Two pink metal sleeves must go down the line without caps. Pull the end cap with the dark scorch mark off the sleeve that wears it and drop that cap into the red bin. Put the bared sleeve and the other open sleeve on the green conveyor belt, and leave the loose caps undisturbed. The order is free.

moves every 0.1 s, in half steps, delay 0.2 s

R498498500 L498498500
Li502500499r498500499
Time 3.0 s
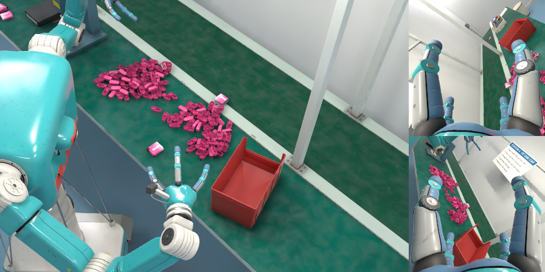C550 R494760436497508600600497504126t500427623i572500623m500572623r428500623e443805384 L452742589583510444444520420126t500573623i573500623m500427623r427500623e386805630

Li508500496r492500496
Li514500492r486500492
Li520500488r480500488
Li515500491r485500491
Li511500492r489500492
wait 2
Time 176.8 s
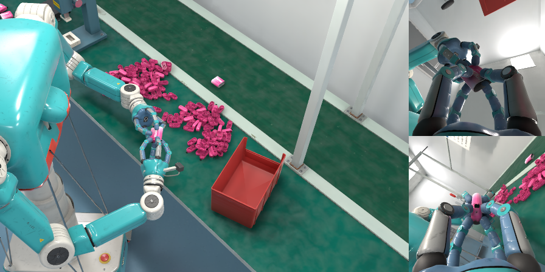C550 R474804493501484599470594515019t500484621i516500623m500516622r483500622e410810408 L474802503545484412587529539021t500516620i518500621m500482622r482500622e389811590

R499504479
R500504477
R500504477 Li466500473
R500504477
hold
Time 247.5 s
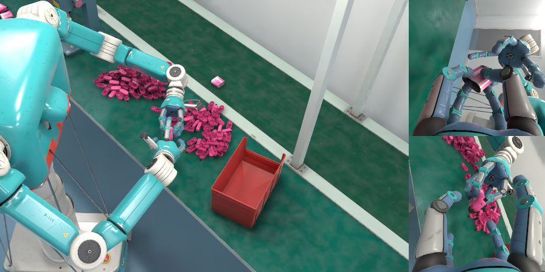C550 R484807497506547588600500493084t500448628i574500623m500545628r426500622e435788394 L486812511492526404569432476021t500517622i517500622m500482622r482500622e425795595

Rt500495498
Rt500503499i495500500m500501498r505500500
Rt500513500i487500500m500490499r512500500
Rt500513500i488500500m500489500r512500500
Rt500510500i488500500m500489500r511500500
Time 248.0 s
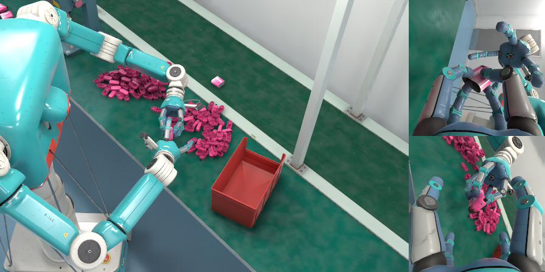C550 R484807497506547588600500493126t500429623i572500623m500571624r428500623e435788394 L486812511492526404569432476021t500517622i517500622m500482622r482500622e425795595

Rt500506500i488500500m500489500r511500500
Rt500504500i488500500m500489500r511500500
Rt500504500i488500500m500489500r511500500
Rt500505500i488500500m500489500r511500500
Rt500507500i488500500m500489500r511500500
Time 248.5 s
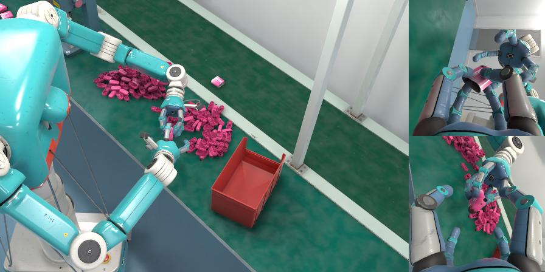C550 R484807497506547588600500493093t500445624i551500623m500551624r448500623e435788394 L485812511492526404569432476021t500517622i517500622m500482622r482500622e425795595

Rt500508500i489500500m500489500r512500500
Rt500509500i495500500m500495500r505500500
Rt500509500i496500500m500495500r505500500
Rt500511500m500496500r504500500
Rt500507499i487500497m500487497r513500497
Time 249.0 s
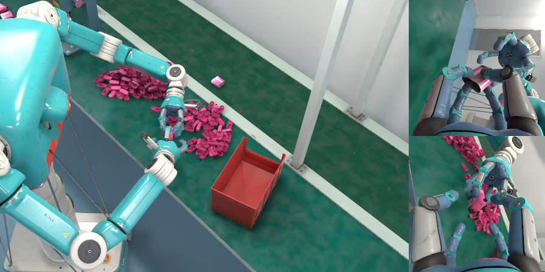C550 R484807497506547588600500493069t500456624i537500623m500538624r462500623e435788394 L485812511492526404569432476021t500517622i517500622m500482622r482500622e425795595

Rt500503500i499500500m500498500r502500500
Rt500502500
Rm500504501r496500501 L498496499
R497500505 L498492493
R495502511 L498488485
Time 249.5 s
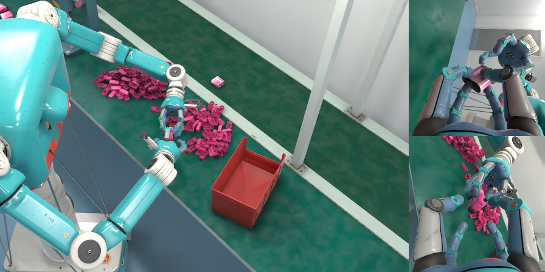C550 R484807497506547588600500493056t500464623i533500623m500533623r467500623e435788394 L485812511492526404569432476021t500517622i517500622m500482622r482500622e425795595

L497486481
R499498502 L496488482
L497490489
hold
hold
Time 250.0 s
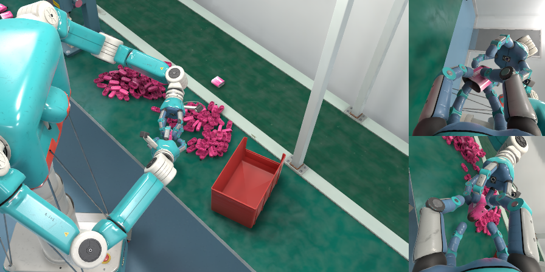C550 R483808498506547588600500493056t500465623i535500623m500534623r465500623e435788395 L485811508492526404569432476021t500517622i517500622m500482622r482500622e426795594

hold
Rt500506500i495500500m500495500r505500500
hold
Rt500506500i495500500m500495500r505500500
Rt500506500i495500500m500495500r505500500
Rt500506500i495500500m500495500r505500500
Rt500506500i495500500m500494500r505500500
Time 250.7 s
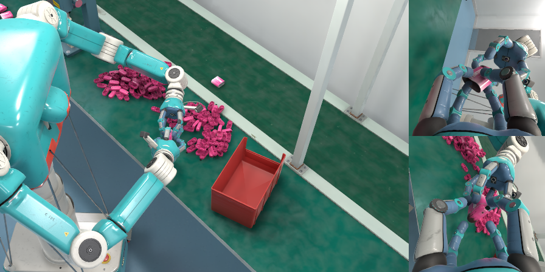C550 R483808498506547588600500493047t500470623i531500623m500531623r469500623e435788395 L485810507492526404569432476021t500517622i517500622m500482622r482500622e426795594

Rt500506500i495500500m500494500r505500500
Rt500506500i497500500m500494500r505500500
Rt500506500i500500499m500494500r501500500
Rt500506500m500494500
Rt500506500m500494500
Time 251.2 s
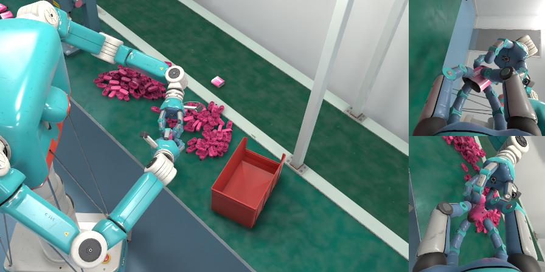C550 R483808498506547588600500493031t500479623i526500624m500524623r475500624e435788395 L485810507492526404569432476021t500517622i517500622m500482622r482500622e426795594

Rt500506500m500494500
Rt500502499m500494499
Rt500500499i501500500m500494499
Rt500508497i492500498m500491496r510500497
Rt500520489i475500489m500476485r526500487
